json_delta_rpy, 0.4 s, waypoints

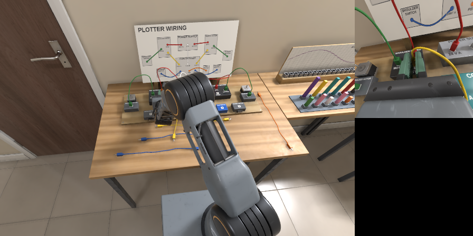R 665 163 80, 98 -1 -20, -1 -100 0, 11. Base. Head -7 52. Camera 14 158 693, 62 -7 -78, -11 -99 0

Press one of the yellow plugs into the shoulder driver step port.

{"arm": {"position": {"x": 1.0, "y": 0.0, "z": -13.3}, "rotation": {"roll": 0.4, "pitch": 0.3, "yaw": -0.1}, "grip": 0.00}}
